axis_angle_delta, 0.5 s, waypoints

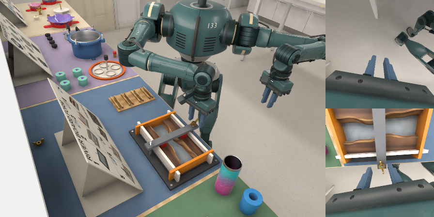R 435 66 105, 0 0 -100, -58 -81 0, 44. L 322 329 170, 0 0 -100, -82 -58 0, 22. Base. Camera 1130 55 733, -75 -14 -65, -22 97 5

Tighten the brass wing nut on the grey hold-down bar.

right position: 0.5 3.1 -0.1; rotation: 0.00 0.03 -1.00 4.7
left position: 0.0 0.0 0.0
base: 0.0 0.0 0.0
